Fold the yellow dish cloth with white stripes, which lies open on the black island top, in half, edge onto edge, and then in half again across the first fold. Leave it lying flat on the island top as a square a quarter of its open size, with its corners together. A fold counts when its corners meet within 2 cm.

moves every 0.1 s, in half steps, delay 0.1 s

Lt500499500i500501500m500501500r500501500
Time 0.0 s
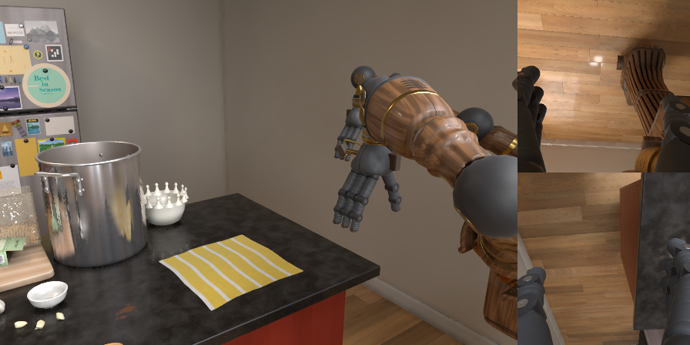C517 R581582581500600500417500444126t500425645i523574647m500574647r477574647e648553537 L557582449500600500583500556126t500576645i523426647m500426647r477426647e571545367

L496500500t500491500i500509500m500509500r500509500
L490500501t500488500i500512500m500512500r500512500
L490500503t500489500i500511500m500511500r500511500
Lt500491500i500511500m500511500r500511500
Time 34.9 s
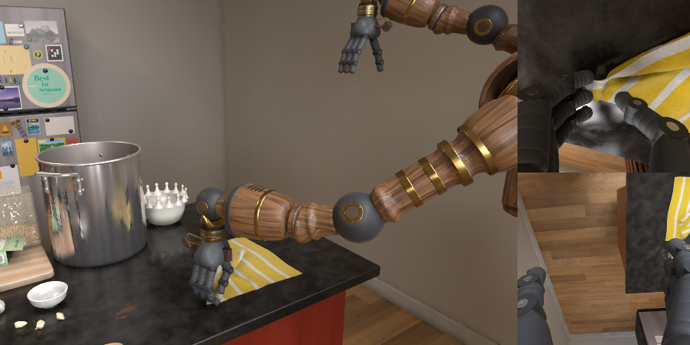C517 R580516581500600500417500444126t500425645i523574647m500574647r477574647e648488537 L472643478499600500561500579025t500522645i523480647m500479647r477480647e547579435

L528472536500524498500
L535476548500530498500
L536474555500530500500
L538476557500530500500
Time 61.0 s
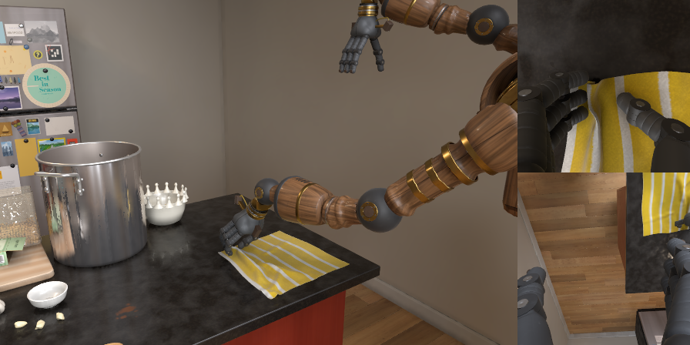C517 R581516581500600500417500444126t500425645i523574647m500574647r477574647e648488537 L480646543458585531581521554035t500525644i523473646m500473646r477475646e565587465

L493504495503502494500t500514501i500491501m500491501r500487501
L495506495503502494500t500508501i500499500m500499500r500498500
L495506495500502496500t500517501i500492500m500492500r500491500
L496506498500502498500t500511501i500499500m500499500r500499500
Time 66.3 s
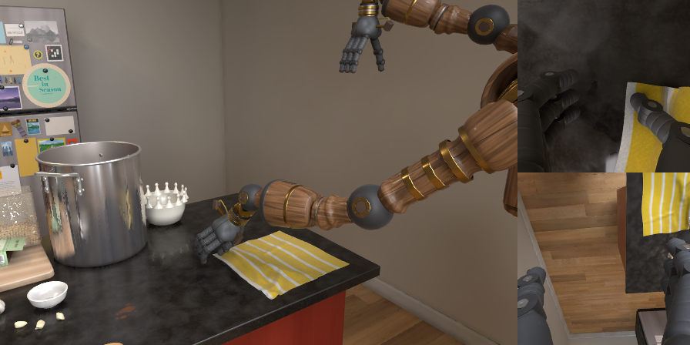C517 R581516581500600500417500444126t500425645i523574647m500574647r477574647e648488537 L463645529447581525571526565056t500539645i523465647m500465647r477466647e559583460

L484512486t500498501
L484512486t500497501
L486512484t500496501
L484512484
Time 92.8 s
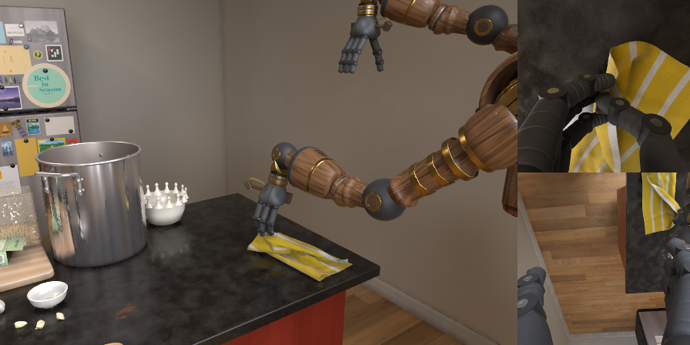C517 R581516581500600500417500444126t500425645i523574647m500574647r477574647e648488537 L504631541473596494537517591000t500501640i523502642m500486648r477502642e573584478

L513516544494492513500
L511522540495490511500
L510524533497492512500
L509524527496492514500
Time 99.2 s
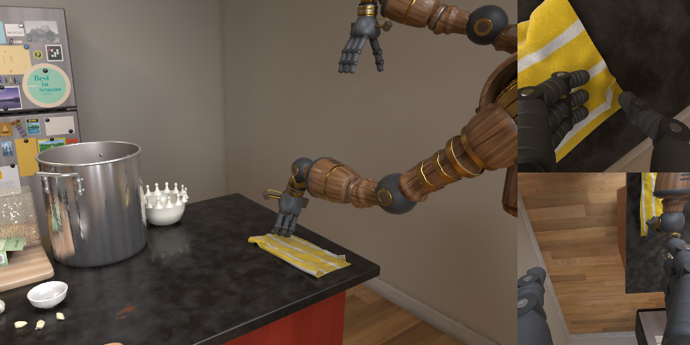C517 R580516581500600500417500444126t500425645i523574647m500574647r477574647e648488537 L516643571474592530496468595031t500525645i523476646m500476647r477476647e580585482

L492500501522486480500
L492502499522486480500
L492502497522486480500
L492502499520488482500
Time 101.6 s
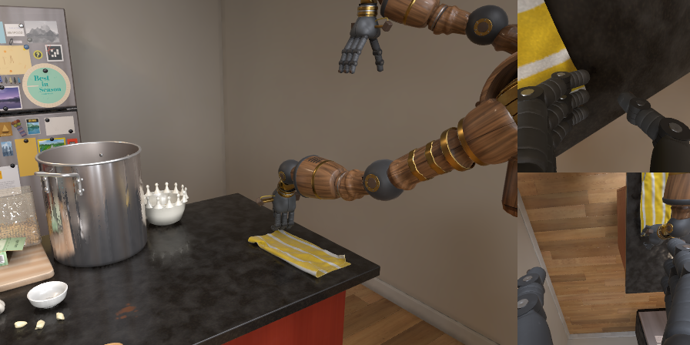C517 R581516581500600500417500444126t500425645i523574647m500574647r477574647e648488537 L514640580486587548475450583031t500525645i523476646m500476646r477476647e573578484

L445474439498494500500
L441484435498492498500
L441494437498492498500
L446506443
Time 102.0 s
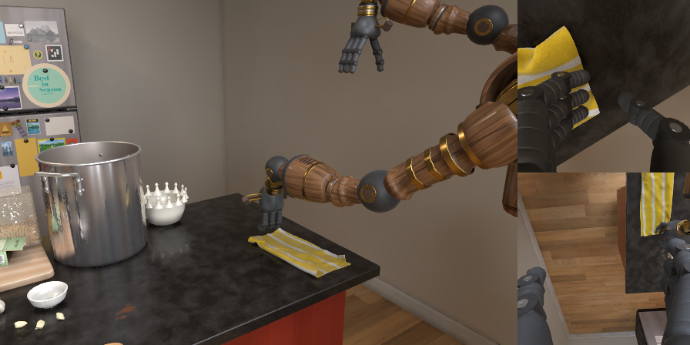C517 R580516581500600500417500444126t500425645i523574647m500574647r477574647e648488537 L501636566484588546470452582031t500525645i523476646m500476646r477476647e567581475

L466522462500498500500
L484534480
L497532492
L500520498
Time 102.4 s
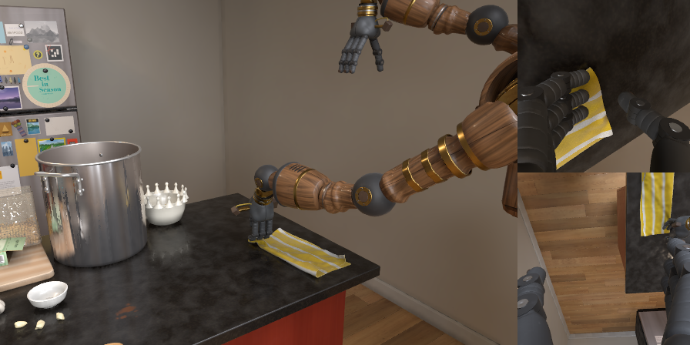C517 R581516581500600500417500444126t500425645i523574647m500574647r477574647e648488537 L496642561484588546469452582031t500525645i523476646m500476646r477476647e565581473

L500516500
L500514500
hold
L500498498
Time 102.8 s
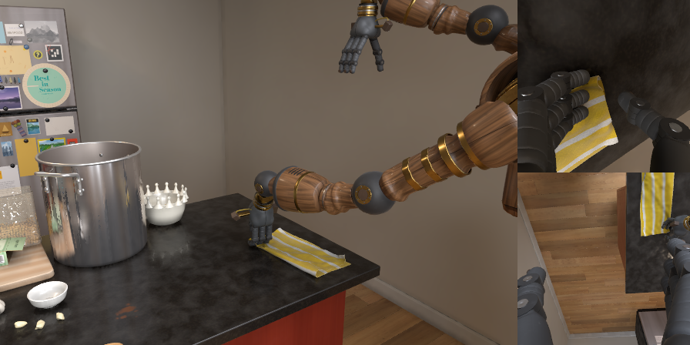C517 R581516581500600500417500444126t500425645i523574647m500574647r477574647e648488537 L496645561484588545470452582031t500525645i523476646m500477646r477476646e565580473

L502482498496500500500
L505464495492500497500
L518464482487500494500
L528478467483500494500
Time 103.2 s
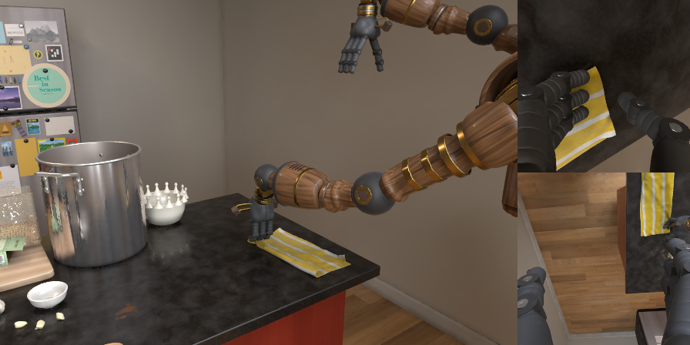C517 R580516581500600500417500444126t500425645i523574647m500574647r477574647e648488537 L498639559485590540469457585031t500525645i523476646m500476646r477476646e565581473

L521490474488500497500
hold
hold
hold
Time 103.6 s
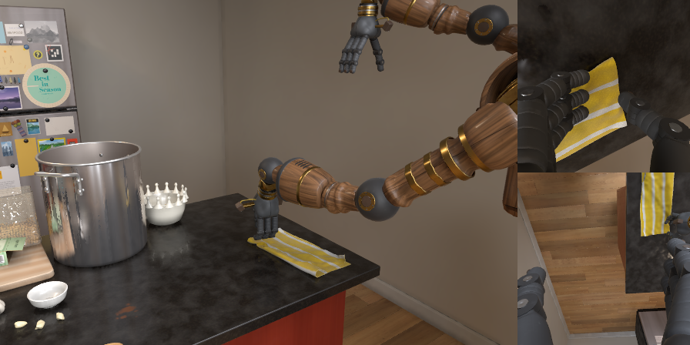C517 R581516581500600500417500444126t500425645i523574647m500574647r477574647e648488537 L500638555487593535468462587031t500525645i523476646m500476646r477476646e566583471

hold
L502498500
L502506498
L502524498
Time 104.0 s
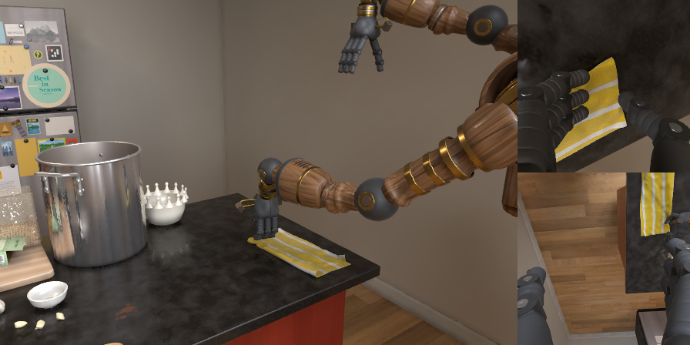C517 R581516581500600500417500444126t500425645i523574647m500574647r477574647e648488537 L500639555487593535468462587031t500525645i523476646m500476646r477476646e566583471

L500534500
L500530500
L500520500
hold
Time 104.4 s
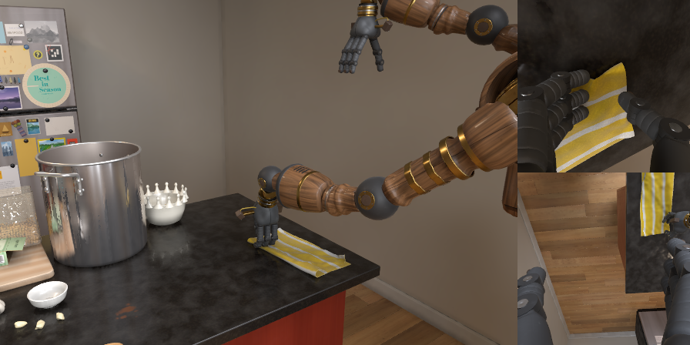C517 R580516581500600500417500444126t500425645i523574647m500574647r477574647e648488537 L500645555487593535468462587031t500525645i523476646m500477646r477477646e566583472

L504488498498500500500
L506468497494500497500
L520460486489500495500
L542466469485498494500
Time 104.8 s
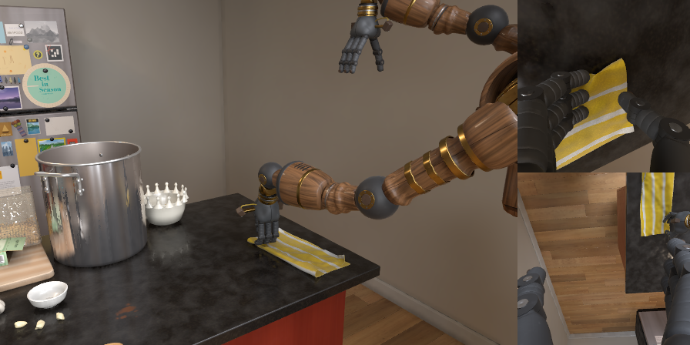C517 R580516581500600500417500444126t500425645i523574647m500574647r477574647e648488537 L502640554489594531467467588031t500525645i523476646m500476646r477476646e567583472

L562484453483496494500
L573498444481494492500
L562516451483496492500
L538532468489498495500
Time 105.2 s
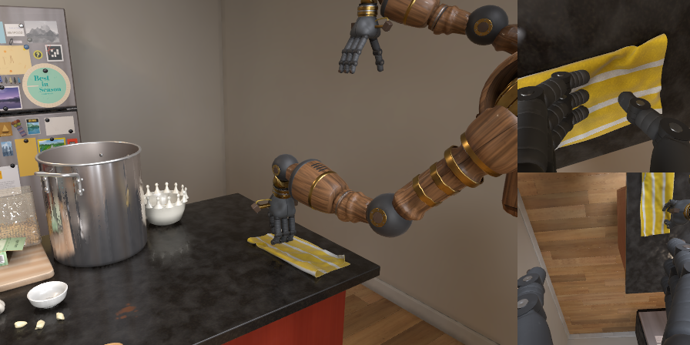C517 R581516581500600500417500444126t500425645i523574647m500574647r477574647e648488537 L516639543492598519463480591031t500525645i523476646m500476646r477476646e574593466

L518538484494500497500
L507534495
L502522498
L500508500
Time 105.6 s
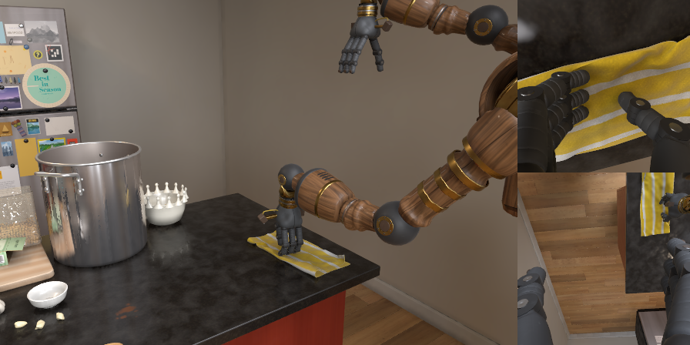C517 R580516581500600500417500444126t500425645i523574647m500574647r477574647e648488537 L518646541493598516463483591031t500525645i523477646m500476646r477476646e576595465

L502490498
L506468497i500499501
L520460484
L546470465496500500500
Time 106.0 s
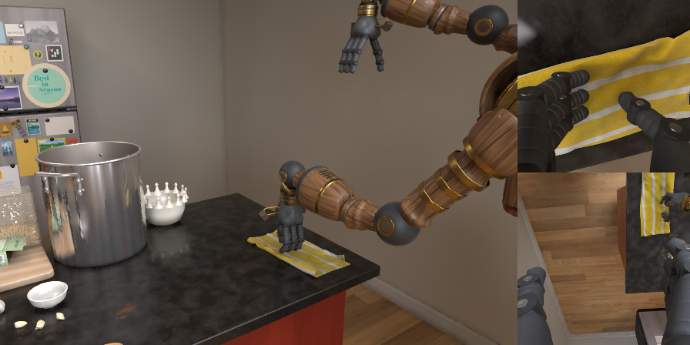C517 R580516581500600500417500444126t500425645i523574647m500574647r477574647e648488537 L520641540493598516463482591031t500525645i523476647m500476646r477476646e577597463

L559484457
L555492460498500498500
L546498467
L542500471
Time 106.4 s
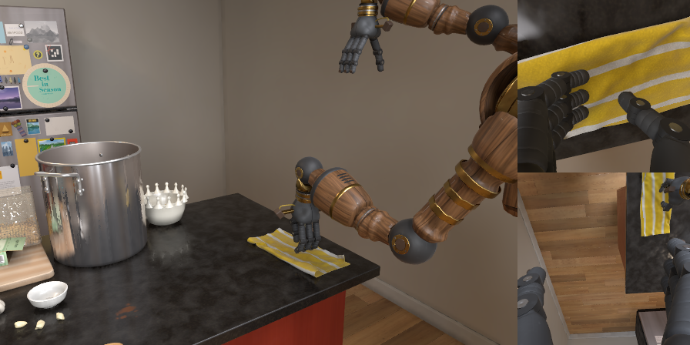C517 R581516581500600500417500444126t500425645i523574647m500574647r477574647e648488537 L532639531494599515463484591031t500525645i523476647m500476646r477476646e584604455

L548504469
L563512463
L564518469
L552524484
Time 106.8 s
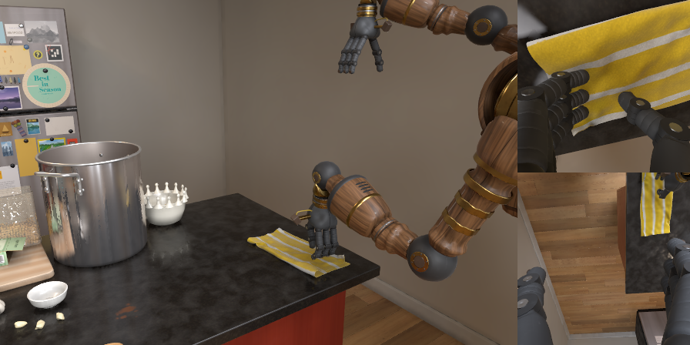C517 R580516581500600500417500444126t500425645i523574647m500574647r477574647e648488537 L544641524494599515462484591031t500525645i523476647m500476646r477476646e594610447

L538522500
L527518511
L522510517
L520504518
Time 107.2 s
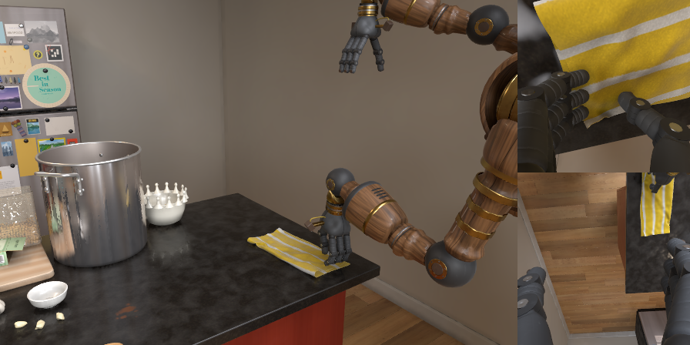C517 R581516581500600500417500444126t500425645i523574647m500574647r477574647e648488537 L551645526494599514463485591031t500525645i523476647m500476646r477476646e601611449

L522500519
L524498519
L524498521
L523498523
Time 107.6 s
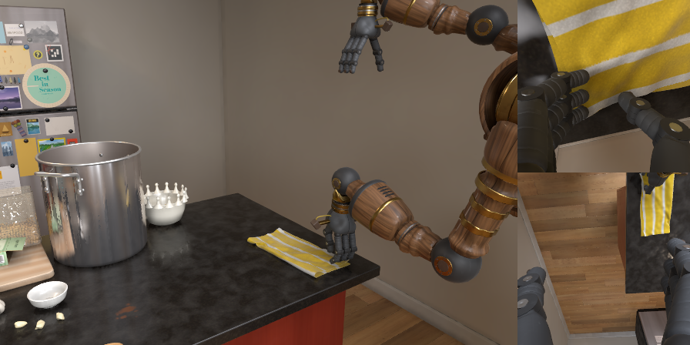C517 R581516581500600500417500444126t500425645i523574647m500574647r477574647e648488537 L556645530494599514462484591031t500525645i523476647m500476646r477476646e606611453

L518500518
L509500509
hold
hold
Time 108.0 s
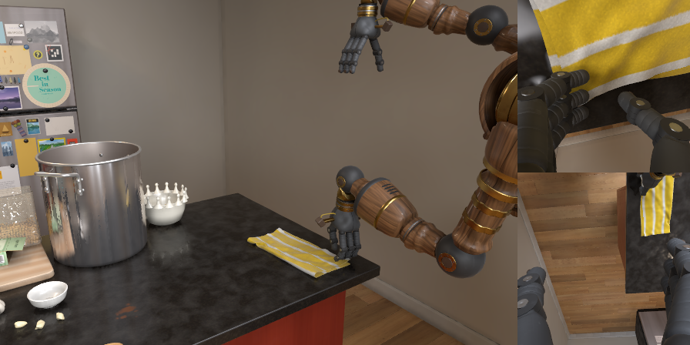C517 R581516581500600500417500444126t500425645i523574647m500574647r477574647e648488537 L559645533494599514462485591031t500525645i523476647m500476646r477476646e609610455

hold
hold
L500504500
L500510500
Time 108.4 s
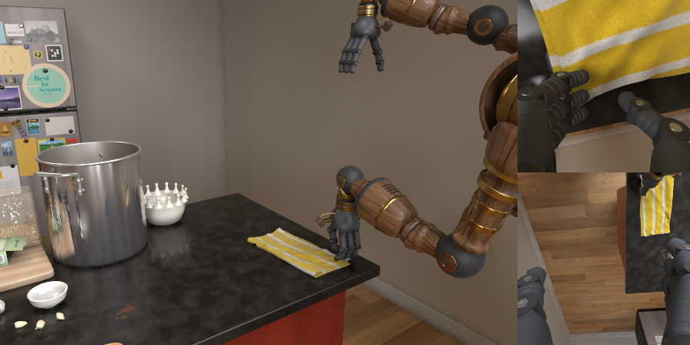C517 R581516581500600500417500444126t500425645i523574647m500574647r477574647e648488537 L559646532494599514463485591031t500525645i523476647m500476646r477476646e609610455

L502508498
L500500498
L500486498
L493470495i500499500
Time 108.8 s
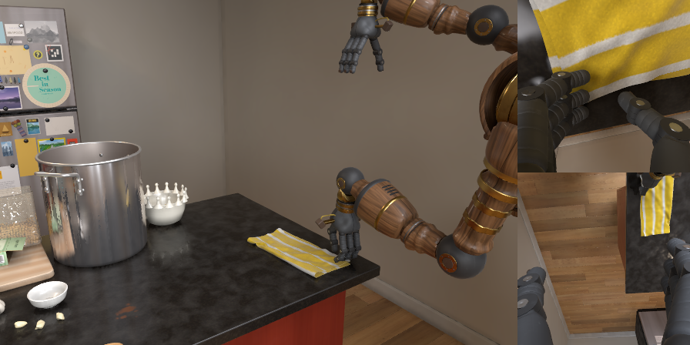C517 R581516581500600500417500444126t500425645i523574647m500574647r477574647e648488537 L559645532494599514462485591031t500525645i523476647m500476646r477476646e609610455

L469466476
L443472455
L426486443
L424498441
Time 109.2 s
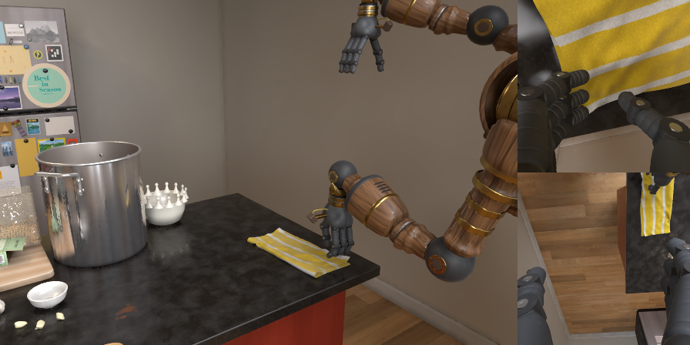C517 R581516581500600500417500444126t500425645i523574647m500574647r477574647e648488537 L548640524494599514463484591031t500525645i523476647m500476646r477476646e597610448

L449512458
L474520479
L493520493
L500514498
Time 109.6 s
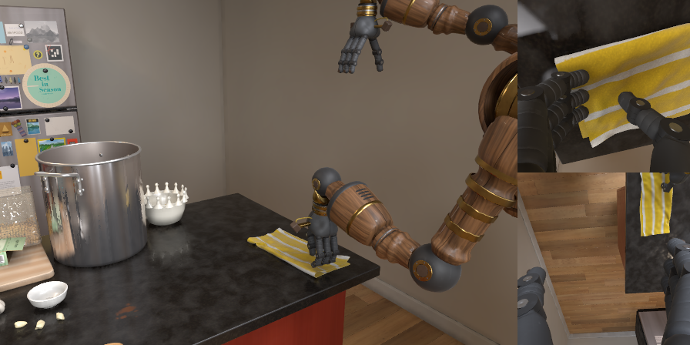C517 R580516581500600500417500444126t500425645i523574647m500574647r477574647e648488537 L540643518495599514462485591031t500525645i523476647m500476646r477476646e589610441

L498508498
L493504493
L491500491
L491500491
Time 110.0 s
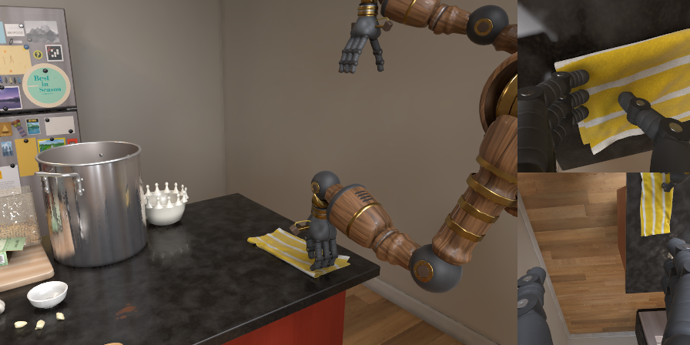C517 R580516581500600500417500444126t500425645i523574647m500574647r477574647e648488537 L539645517494599514463485591031t500525645i523476647m500476646r477476646e589609440

L493500493
L493498493
L493498493
L493500493
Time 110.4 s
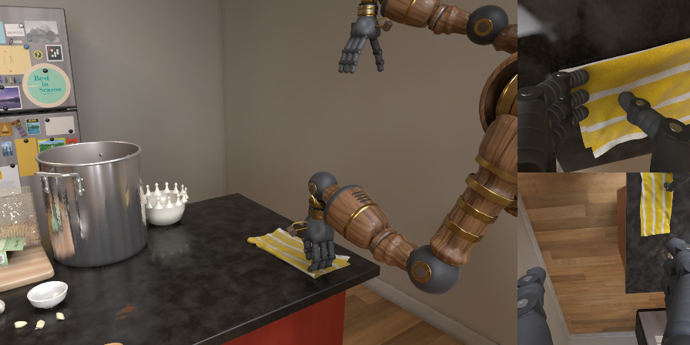C517 R581516581500600500417500444126t500425645i523574647m500574647r477574647e648488537 L537644515494599514463485591031t500525645i523476647m500476646r477476646e587609438

hold
hold
hold
hold
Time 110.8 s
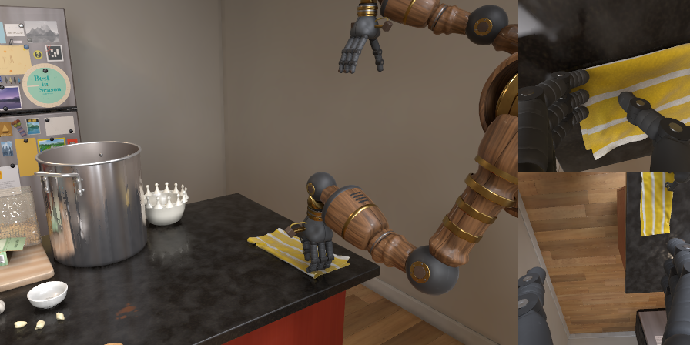C517 R580516581500600500417500444126t500425645i523574647m500574647r477574647e648488537 L536645515494599514463485591031t500525645i523476647m500476646r477476646e586609437

L498500498
L494502497500502500500
L491502495
L489500495
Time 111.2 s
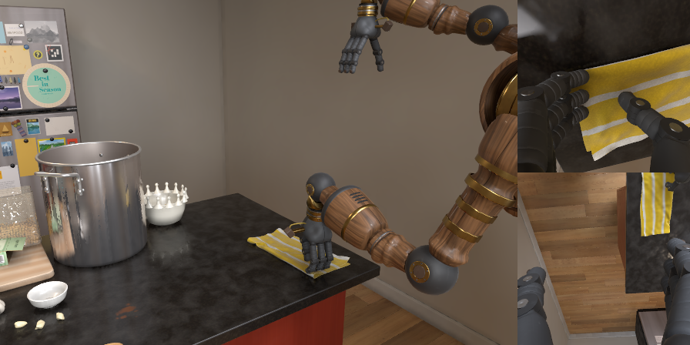C517 R581516581500600500417500444126t500425645i523574647m500574647r477574647e648488537 L535645514494599514463485592031t500525645i523476647m500476646r477476646e585609437

L489498493
L489498493
L489498493
L487498492
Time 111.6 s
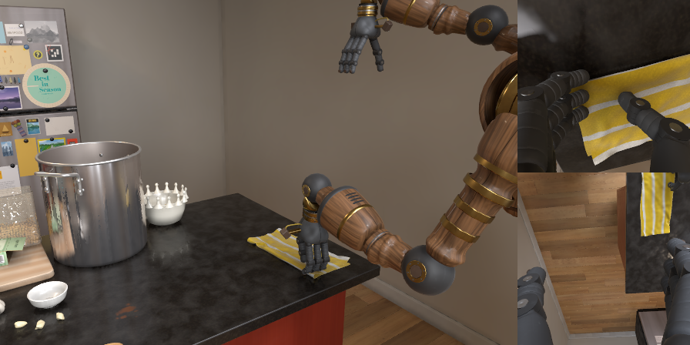C517 R581516581500600500417500444126t500425645i523574647m500574647r477574647e648488537 L533645513494599514463485592031t500525645i523476647m500476646r477476646e583608435

L487500492
L489500495500502500500
L489500495
L487498492
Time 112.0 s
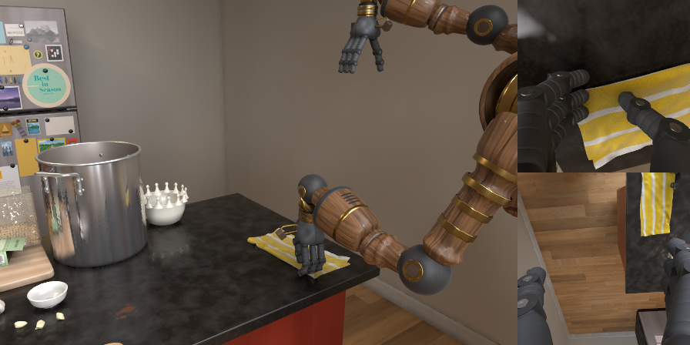C517 R581516581500600500417500444126t500425645i523574647m500574647r477574647e648488537 L530645512495599514464485592031t500525645i523476647m500476646r477476646e580607434

L487498492
L489498495
hold
L498500498
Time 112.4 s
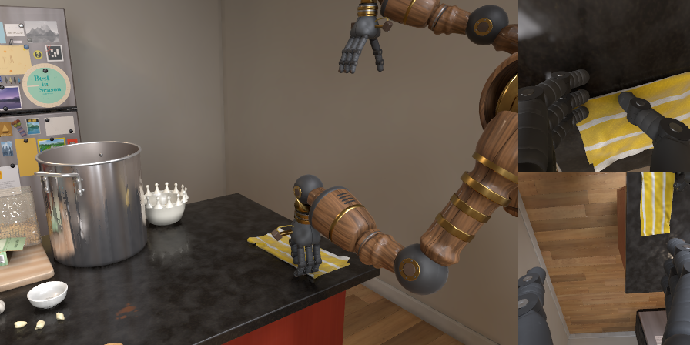C517 R581516581500600500417500444126t500425645i523574647m500574647r477574647e648488537 L527645510495599514464485592031t500525645i523476647m500476646r477476646e579606433

hold
hold
L505482505
L513468510
L531474526494500499500
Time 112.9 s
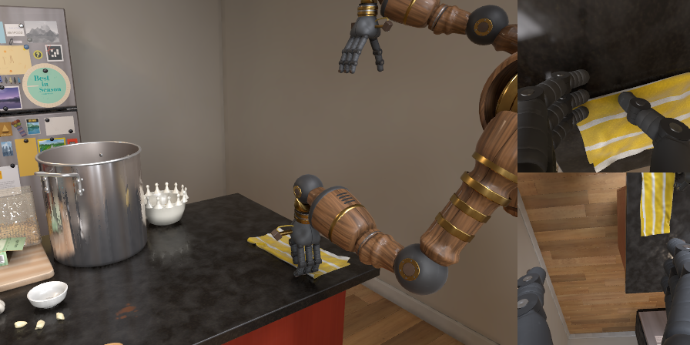C517 R581516581500600500417500444126t500425645i523574647m500574647r477574647e648488537 L528643511495599515464484592031t500525645i523476647m500476646r477476646e579606434

L552492540486500496500
L561504549483500494500
L557512547483500494500
L535520528485500494500
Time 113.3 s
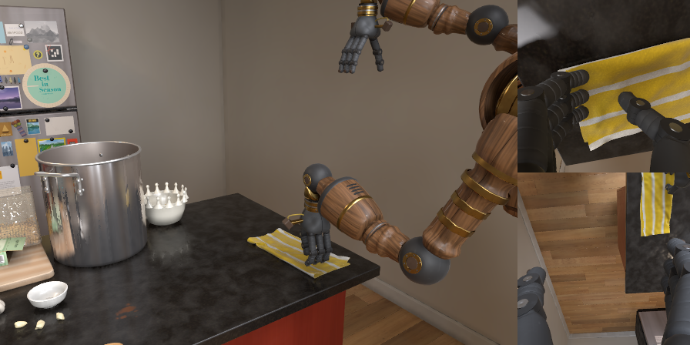C517 R581516581500600500417500444126t500425645i523574647m500574647r477574647e648488537 L539642520498600505464495593031t500525645i523476647m500476646r477476646e589607451

L511528507487500494500
L500526498493500495500
L498518498
L495508495500504500500
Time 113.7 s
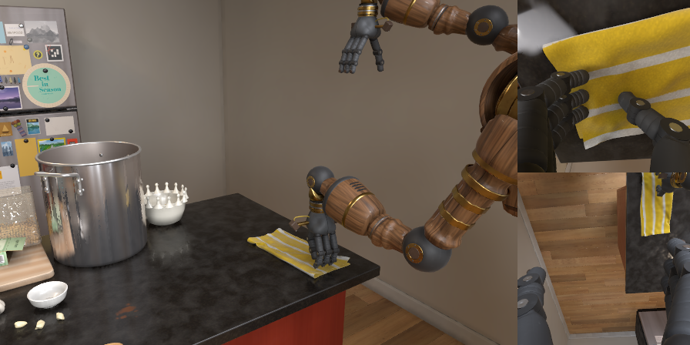C517 R580516581500600500417500444126t500425645i523574647m500574647r477574647e648488537 L542647522502600497464504593031t500525645i523476647m500476646r477476646e590606455

L491504491498510500500t500501500
L486504486498514500500
L480504484500518500500
L476504481500520500500t500501500
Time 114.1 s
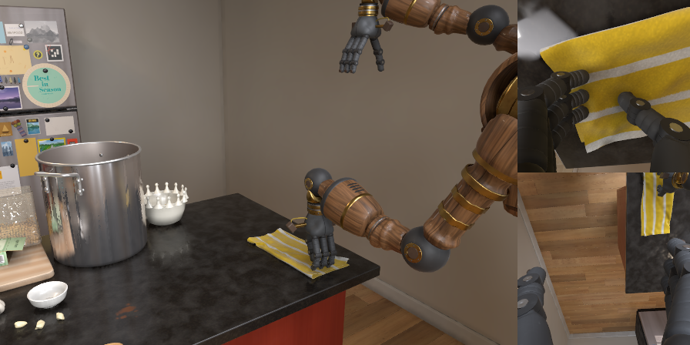C517 R581516581500600500417500444126t500425645i523574647m500574647r477574647e648488537 L540647520501600496472504596031t500525645i523476647m500476646r477476646e587606453

L474504481500520500500
L476502483500518500500
L480502486498518500500t500502501
L481502490498516500500
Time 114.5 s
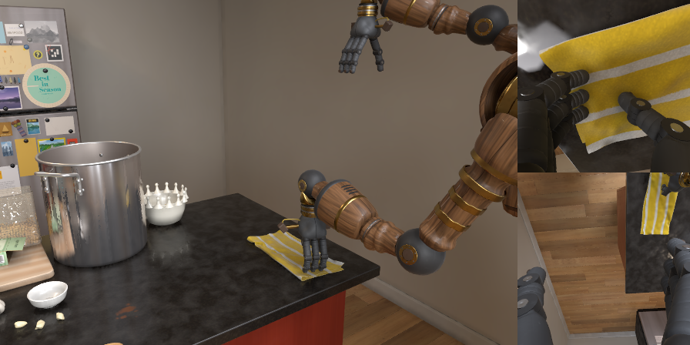C517 R581516581500600500417500444126t500425645i523574647m500574647r477574647e648488537 L535647517500600497486503599031t500525644i523476647m500476646r477476646e584605450

L481500492500514500500
L489490495
L496478496t500503500i500498500m500497500r500497500
L503478490502494500500
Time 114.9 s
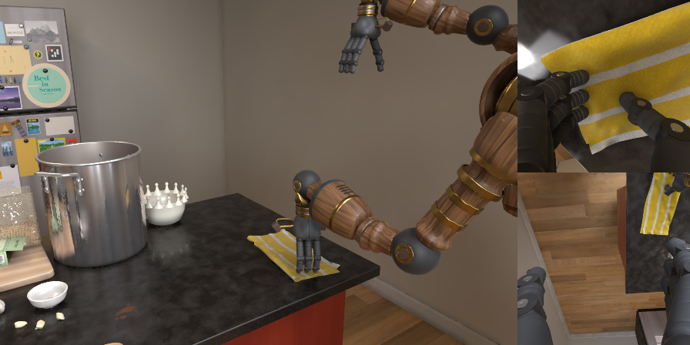C517 R580516581500600500417500444126t500425645i523574647m500574647r477574647e648488537 L532646515500600497494503600033t500527645i523476647m500476646r477476646e581604449

L510484485504486500500t500503500i500496500m500496500r500496500
L512488481506484501500t500503500i500496500m500496500r500496500
L511488479506484501500t500503500i500496500m500496500r500496500
L510488481506482501500t500504500i500496500m500496500r500496500
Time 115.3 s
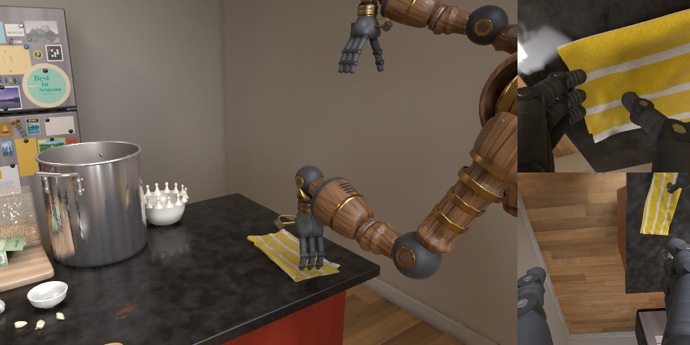C517 R581516581500600500417500444126t500425645i523574647m500574647r477574647e648488537 L533642512500600500484500599040t500530645i523472647m500472647r477472647e582606443

L510490483504484500500
L507494489502490500500
hold
hold
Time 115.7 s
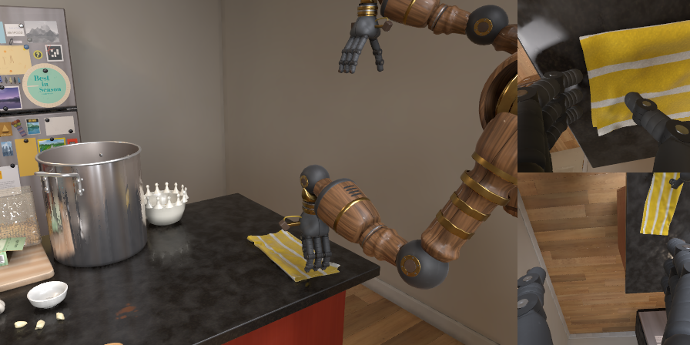C517 R581516581500600500417500444126t500425645i523574647m500574647r477574647e648488537 L535641509499600503475497597046t500533645i523469647m500469647r477469647e582607439

hold
L507518505500490500500
L515534508500482500500
L513530506500486500500
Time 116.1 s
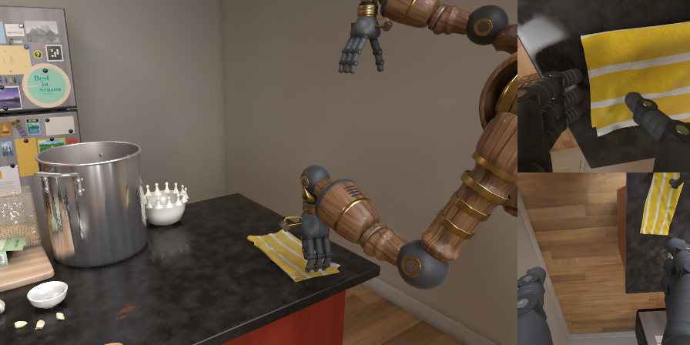C517 R580516581500600500417500444126t500425645i523574647m500574647r477574647e648488537 L536644510499600503470497595047t500533645i523468647m500468647r477468647e584608440

L504518502
L500514500
L500512498
hold
